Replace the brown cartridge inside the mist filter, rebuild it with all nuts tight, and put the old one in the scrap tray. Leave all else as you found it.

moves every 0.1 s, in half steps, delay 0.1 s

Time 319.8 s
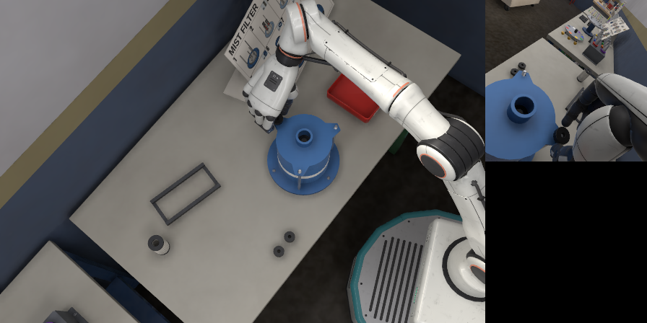C571 R493812382499600500433499425019t521538676i522595678m509561605r486557594l470556585e579749334

R502498499501530502500
R502498499501530502500
R502496499502532501500
R502498499502532501500
R503498497501532502500
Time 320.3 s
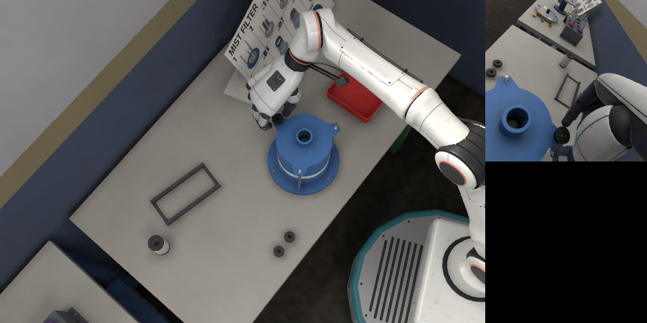C571 R493812382500600500414500448019t521538676i522595678m509561605r486557594l470556585e586741327

R503498497501532502500
R502496499501534502500
R502498499502534501500
R503498497502534501500t501500501
R501498496502536501500
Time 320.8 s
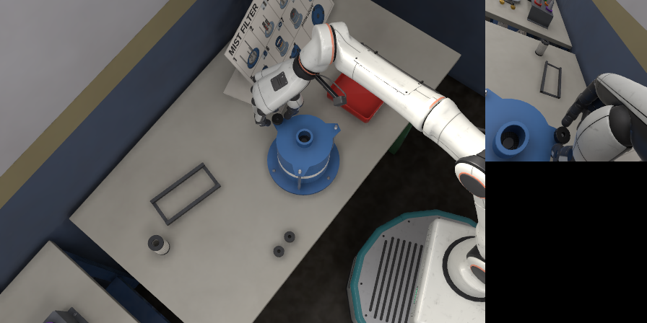C571 R493812382500600500402500478019t521538676i522595678m509561605r486557594l470556585e592735319

R501498496501536502500
R502498499501536502500
R502500499502536501500
R502500499502538501500
R503500497502542501500
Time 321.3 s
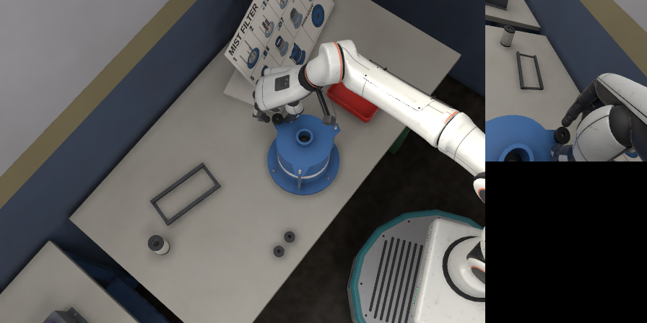C571 R492812382499600500401499513019t521539677i522595678m509561605r486557594l470556585e597731311

R503500497500548500500
R501500496502548501500t501499500
R501500498502542501500t501499499
R501500498502532501500
R500498500502526499500
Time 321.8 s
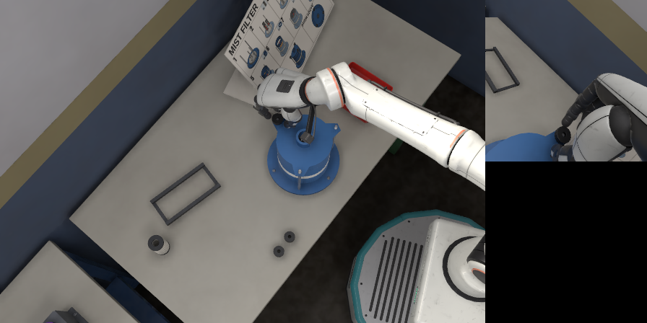C571 R492812382499600500414499552019t521538676i522595678m509561605r486557594l470556585e601729304

R501498498502524499500
R501498498502524499500
R501498498502524499500
R502500499501526498500t500500501
R502500499500526500500
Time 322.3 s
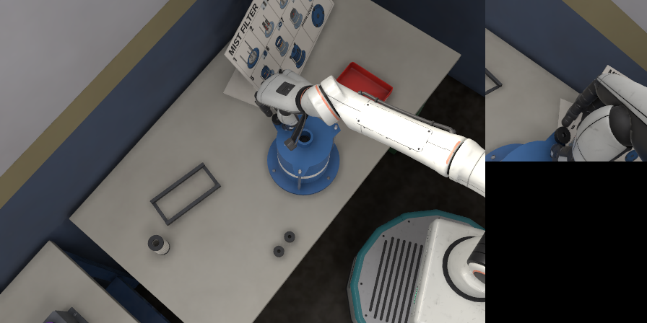C571 R492812382500600500429500571020t522538676i522595678m509561605r486557594l470556585e601728302

R502498501502526501500
R500498500501528498500t500501500
R501500498501530498500
R502500499501530498500
R502498499501528498500
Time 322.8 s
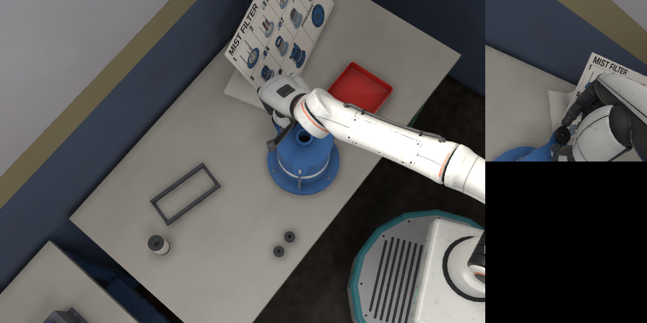C571 R492812382499600500451499587019t521538677i522595678m509561605r486557594l470556585e599729301

R500500500501530498500
R500500500501534498500
R502500501500536500500
R501498498500536500500
R502498499501538498500
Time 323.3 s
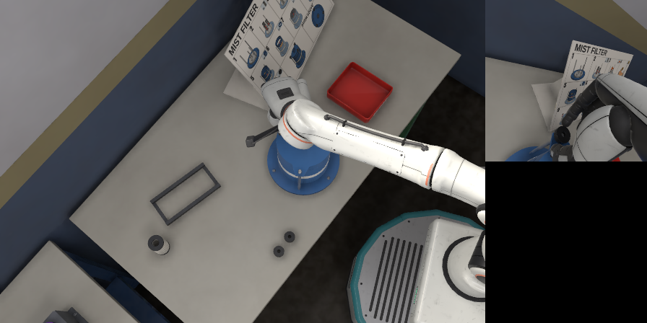C571 R492812382499600500482499598019t521538677i522595678m509561605r486557594l470556585e594730302

R501500498501536498500
R500500500501534498500
R500500500499534498500
R502500499499534498500
R502500499499532498500
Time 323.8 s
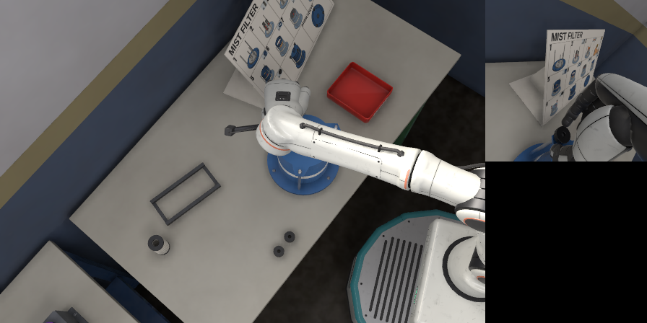C571 R492812383499600501516499599019t521538677i522595678m509561605r486557594l470556585e585734305

R502500499499532498500
R501500498498532499500
R501500498498532499500
R502500499499532498500
R502500501499530498500
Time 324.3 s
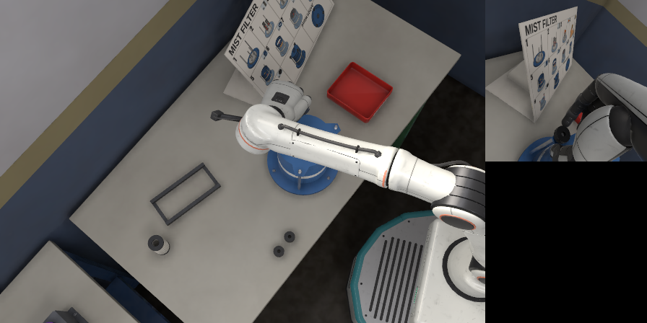C571 R492812383500600500546500589019t521538677i522595678m509561605r486557594l470556585e576739308

R502500501499530498500
R502500499500526500500
R502500499500514500500
hold
hold
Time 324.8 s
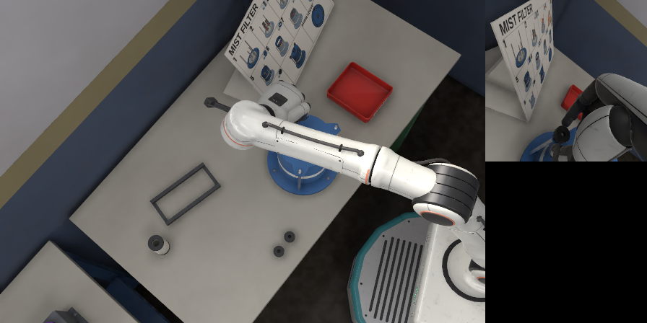C571 R492812383500600501561499579019t521538677i522595678m509561605r486557594l470556585e571743310

R502500499498500499500
hold
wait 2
Rt500504500i500495500
Rt500506500i500494500
Ri500494500
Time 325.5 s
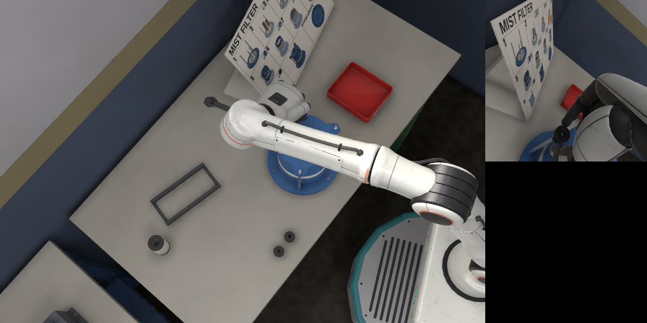C571 R492812383500600500561500579016t522540677i522593678m509561605r486557594l470556585e570743310

Rt500505500i500499500
Rt500505500
Rt500503499i501494499r500500499
Rt500506498i501490498m500500497r500500497l501500498
Rt501509497i502487497m500499495r500500496l501501496
Rr500500496
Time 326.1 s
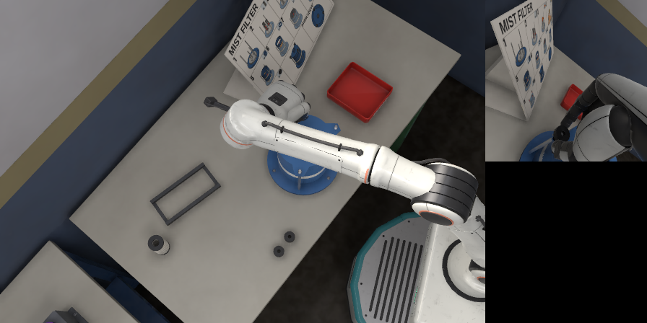C571 R492812383500600500561500579010t522544677i522590679m509561603r486557592l470556583e570743310

Rm500500495r500500496l501501496
Rm500500495r500500496l501501497
Rr500501496l501501497
Rm500500496r500501496l500501497
Rm500500496r500501496l500500497
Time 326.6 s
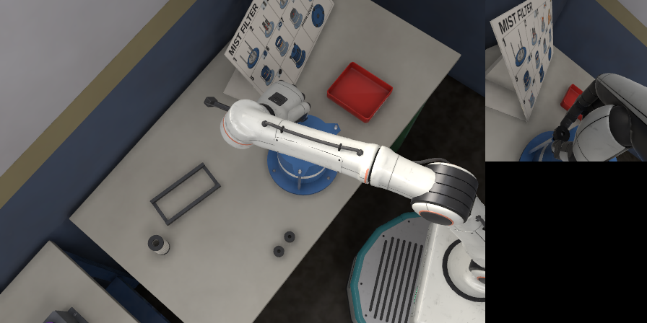C571 R492812383500600500561500579009t522545677i522590679m509561596r486558586l470557578e570743310

Rm500500496r500501496l500500497
Rm500501496r499501496l500501497
hold
R502498499m500502498r499502498l500501498
hold
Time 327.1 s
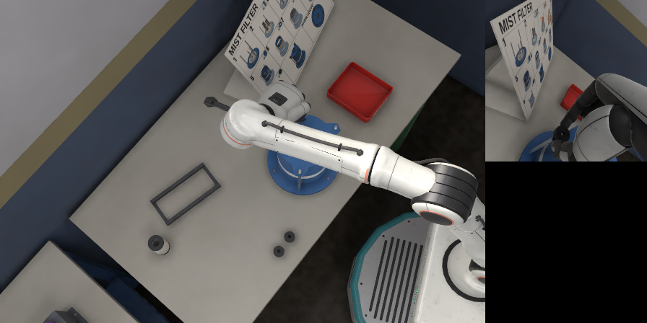C571 R492812383500600500561500579010t522545677i522590679m510563590r486560580l469559573e570743310

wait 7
R502498499500496500500
R502498501500484500500
R502498501500472500500
R502498499500468500500
R502498499501468502500
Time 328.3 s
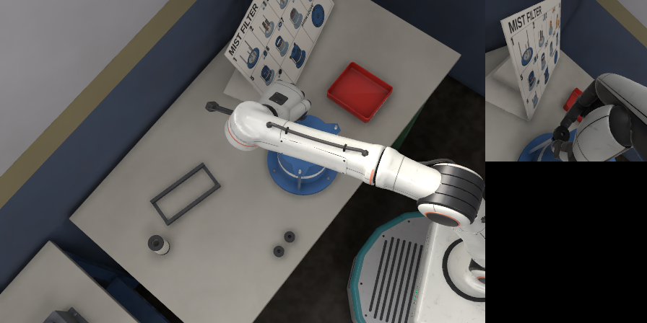C571 R492812383501600500549500587011t522545677i522590679m510563590r485560580l469559572e575739308

R502496499501470502500
R502496499499468502500
R502496501500468500500
R502496499502468501500
R502496499501466502500
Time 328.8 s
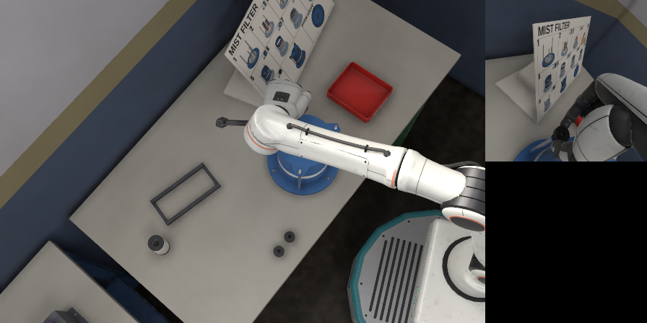C571 R492812383501600500521500598011t522544677i522590679m510563590r485560580l469559572e584734305

R502496499499466502500
R502496501499466502500
R504496501501466502500
R504496499501466502500
R502496499499466502500
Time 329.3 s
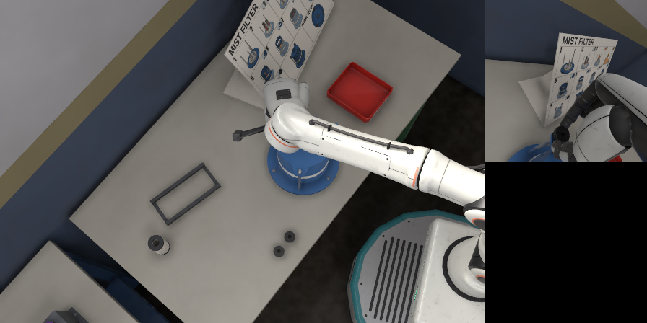C571 R492812383501600501488499599011t522544677i522589679m510563590r485560580l469559572e593731303

R502496501499466502500
R502496499499468502500
R502496499501468502500
R502496501501466502500
R502496501499466502500
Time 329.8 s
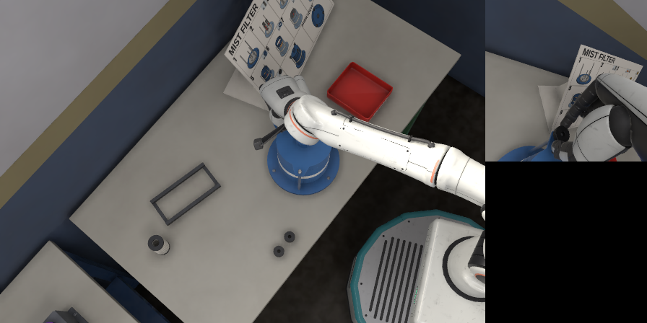C571 R492812383501600501457499590011t522544677i522589679m510563590r485560580l469559572e598729301

R502496501499468502500
R502496501499468502500
R502496501499470502500
R502496501499474502500
R502496501499474502500
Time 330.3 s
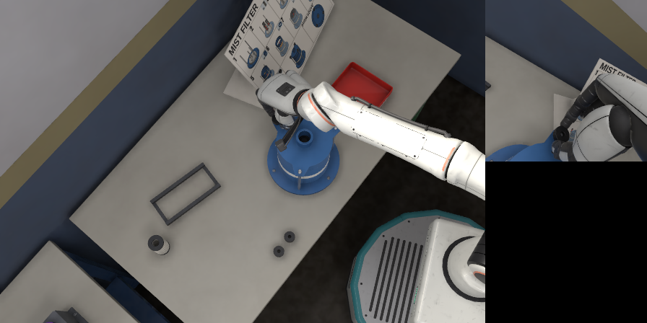C571 R492812383500600501431499573011t522544677i522589678m510563590r485560580l469559572e601728302

R502496499499474502500
R502496499499474502500
R502496499499474502500
R502496501498476499500
R502496501498476499500
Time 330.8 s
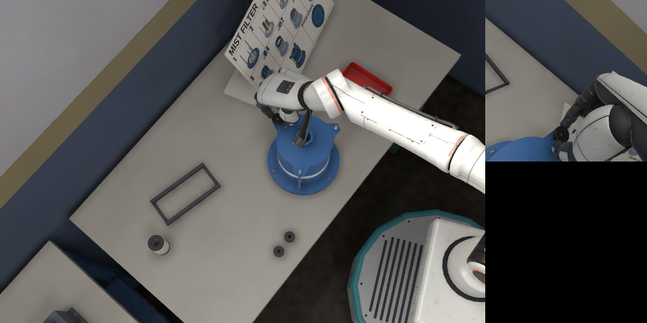C571 R492812383500600502415499553011t522544677i522589679m510563590r485560580l469559572e601729304

R502496501499472502500
R502496499499462502500
R502498499500456500500
R502498501498454499500
R502496501498454501500
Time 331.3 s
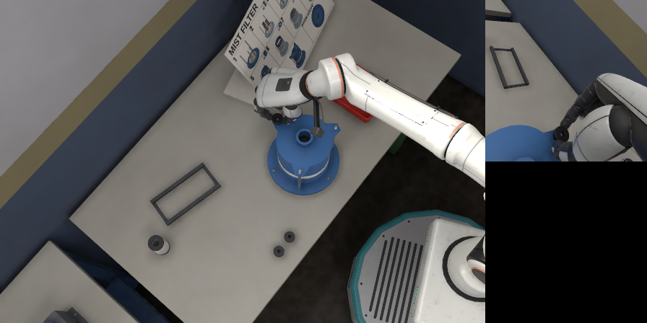C571 R493812383500600502402499522011t522544677i522589679m510563590r485560580l469559572e598731310

R502498501498456501500
R502498501498460501500
R502498499498462499500
R502498499498464499500
R502498499498466499500
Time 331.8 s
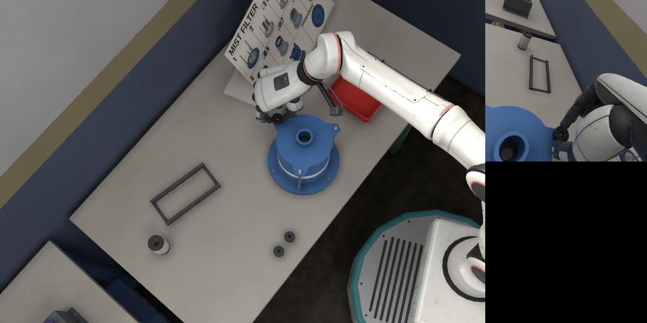C571 R493812383499600502402499482011t523544677i522589678m510563590r485560580l469559572e593735318

R502498499498466499500t499510497i501490497m500501499r500501499
R502498499498466499500
R502498499499466498500
R502500499499468498500
R502500499499470498500
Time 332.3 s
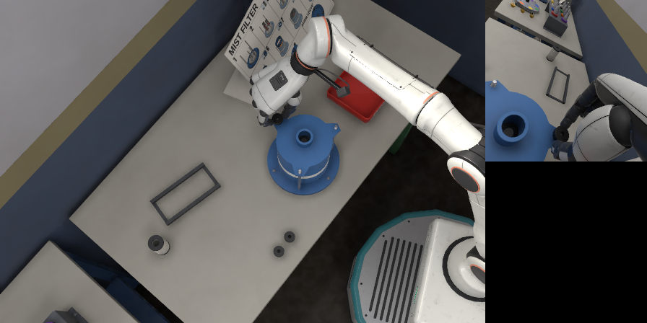C571 R493812383498600501413499452012t522544676i522589678m510564589r486561580l469559572e587740326

R502498499499470498500
R502498499498470499500
R503500497498470499500
R503500497499468498500
R503500497499470496500
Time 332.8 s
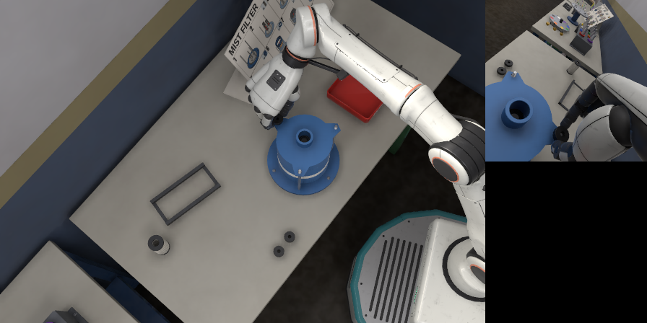C571 R493812383497600501430499428011t522544676i522589678m510564589r486561579l469559572e580748333

R502500499499482498500
hold
hold
hold
R502498499500500500500
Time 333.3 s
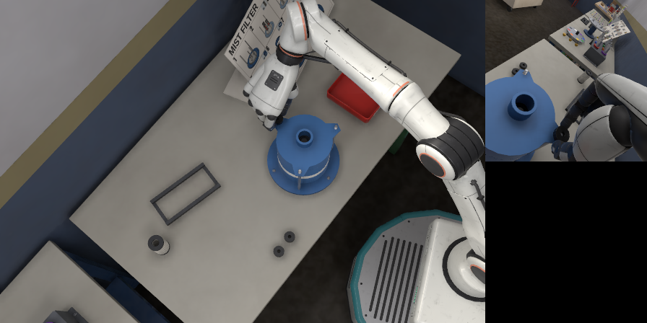C571 R493812383498600500439499421011t522544676i522589678m510564589r486561579l469559572e578750335

hold
R502496499
hold
R502496499
R502494499
hold
R502498499
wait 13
R502498499
hold
hold
Rt501506499i501493499
Rt500501500i500499500
Rt500499500i500501500
Rt500498500i500501500
Rt500498500i500502500
Rt500497500i500502500
Rt500497500i500504499
